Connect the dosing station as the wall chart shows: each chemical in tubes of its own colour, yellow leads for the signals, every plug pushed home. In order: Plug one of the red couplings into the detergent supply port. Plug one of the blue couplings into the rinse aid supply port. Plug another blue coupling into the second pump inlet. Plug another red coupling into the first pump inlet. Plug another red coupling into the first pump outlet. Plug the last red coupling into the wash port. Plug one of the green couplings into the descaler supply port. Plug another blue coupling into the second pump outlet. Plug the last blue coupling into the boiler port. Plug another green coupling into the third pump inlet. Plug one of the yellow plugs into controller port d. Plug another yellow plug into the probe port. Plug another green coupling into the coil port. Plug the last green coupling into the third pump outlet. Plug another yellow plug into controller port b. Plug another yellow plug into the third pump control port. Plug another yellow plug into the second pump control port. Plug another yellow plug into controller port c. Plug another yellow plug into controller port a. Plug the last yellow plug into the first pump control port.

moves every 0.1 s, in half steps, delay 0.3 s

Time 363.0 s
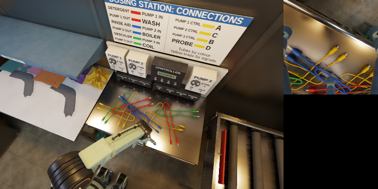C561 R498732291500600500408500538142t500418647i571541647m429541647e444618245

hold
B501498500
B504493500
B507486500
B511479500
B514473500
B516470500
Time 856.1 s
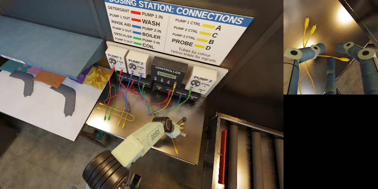C561 R555718297552585501497503400024t500480646i517510646m483510647e473614246

R503532466484532505500
R503532468482532502500
R505530470482532500500
R502530474482532500500
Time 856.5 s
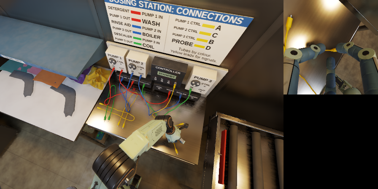C561 R555725288546586479472491404024t500480646i517510646m483510647e478618251

R502532476482530500500
R502532480482530498500
R502530482482530496500
R503528486482526496500
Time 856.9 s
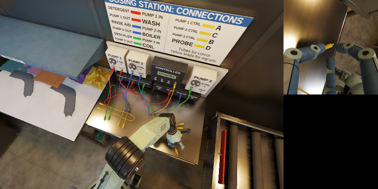C561 R555731280537583457450479416024t500480646i517510646m483510647e485625258

R503528490484522497500
R501526494486516497500
R500526496492508499500
R500524496496502502500
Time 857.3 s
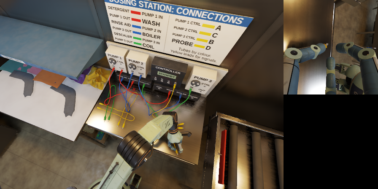C561 R555738276527575440433469432024t500480646i517510646m483510647e492635265

R500514498
R500506500
hold
hold
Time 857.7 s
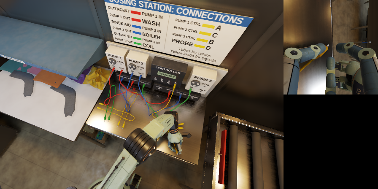C561 R555743275522571433428465440024t500480646i517510646m483510647e496642269

R500508500
R500516500500502502500
R500518502
R500516500
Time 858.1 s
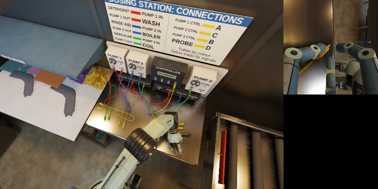C561 R555744275522570433428465440024t500480646i517510646m483510647e496643270

R500512500
R500508500
hold
hold
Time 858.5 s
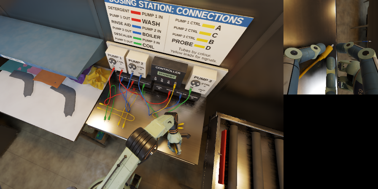C561 R555748275521570432428464441024t500480646i517510646m483510647e497645271

R500502502t500504500i496498500m504498500
R500504502
R500504500i496498500m504498500
R500504498t500503501i496498500m504497500
R500504498t500501500i497499499m503498499
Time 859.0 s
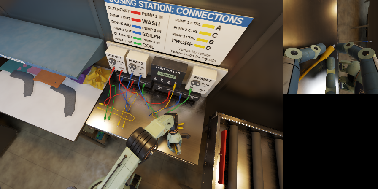C561 R555749275521571432428465441022t500482646i517509646m483510647e498646271

Rt500503498i494497496m506496496
Rt500504498i494496496m508494495
R500504500t500505498i494496497
Rm506494497
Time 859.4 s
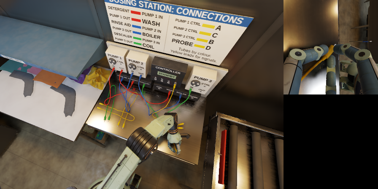C561 R555749275521571432428465441012t500486646i512507646m487508647e498646271

Rm505493497
R500500500
R502492504502496500500
R501484508502490498500
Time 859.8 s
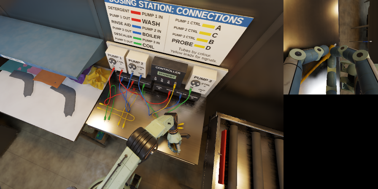C561 R555749275521571432428465441007t500487645i507504643m489509646e498646271

R501484512502484498500t500503499i502501501m503494498
R503486516500478498500
R506488525500470498500m502494498
R507488531502466498500t500502499i502502502m501496499
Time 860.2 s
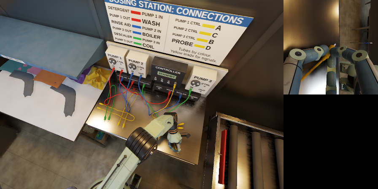C561 R556748276524571434430466438006t500487646i506503643m489508646e497644271

R507488535502466498500i502501501
R509490539502466500500
R511492541502466500500
R512496543502466498500
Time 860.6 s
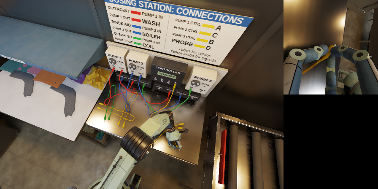C561 R557745281538571441444467424008t500486646i508504644m488507646e492640270

R512498547500464498500
R510498547500466498500
R512500547502466498500
R514502545500466498500
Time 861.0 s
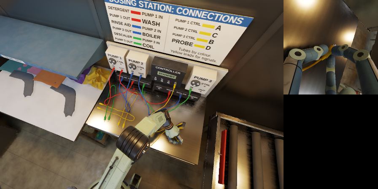C561 R560743291552572454465468412010t500486646i509505645m487507647e489638271

R512502545500464500500
R512504545500464500500
R513502539498466500500t500503499i499500500m503497498
R511504533496470500500t500504498i498499499m504496497
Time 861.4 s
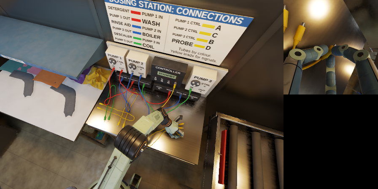C561 R563743302563571469489468406010t500486646i509505645m487507647e487638272

R508504525498474500500i499500500m503497498
R504506518498478502500t500502498i501500500
R503506512498484502500t500502499
R503506510498490500500
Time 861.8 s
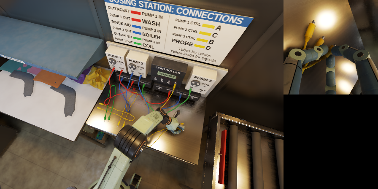C561 R566744311569570484513466407009t500486646i508505644m487507647e487638272

R503504506
hold
hold
hold
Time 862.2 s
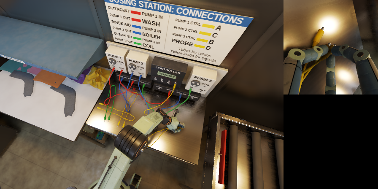C561 R567745314570571491525465410010t500486646i509505644m487507646e487638272

R498504498499500490500t500502499m501498499
R496506498498500478500t500501500m500499500
R496508500496500472500t500499500m499500500
R496510500497500470500t500499500m500499500
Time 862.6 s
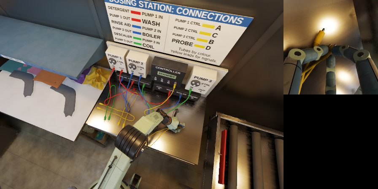C561 R567746315570571492525465410010t500486646i509505644m487507646e487638272

R496512500497500468500m500499500
R496512502497500470500t500501500
R496508502498500476500
R496506500498500482500
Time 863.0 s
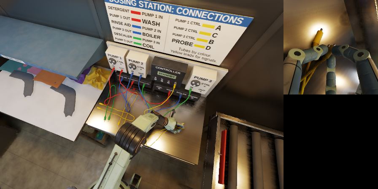C561 R567746314582556490518458411011t500485646i509505644m487508647e486642276

R498504500499500490500
R500502500500500496500
R500502500m501499499
Ri498499499
